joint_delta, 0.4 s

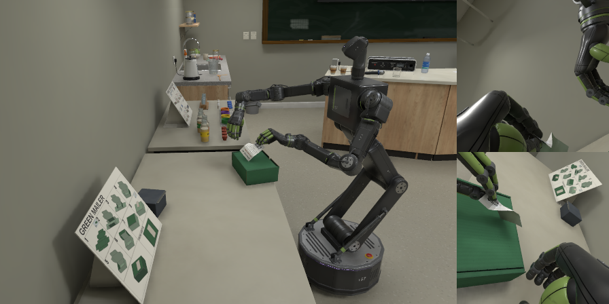R joints 76 35 -70 69 89 -61 -26, 622 -159 952, 2 0 -100, 60 80 1, 30, tips 15 24 124, 21 69 126, 4 70 125, -12 70 122, -27 72 110. L joints 31 17 -64 101 -64 -59 87, 559 0 969, 91 -8 -41, -41 3 -91, 0, tips 14 -42 123, 20 -51 124, 5 -48 125, -12 -44 120, -27 -49 109. Torso joints 424. Base. Camera 1143 1609 1610, -24 -90 -38, -97 26 -1

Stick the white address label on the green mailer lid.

R499501500502498502501501t500500501m500500500r500500500l500500500 L500500500499500501501500t505485494i501510496m500503498l500499500 B500500500
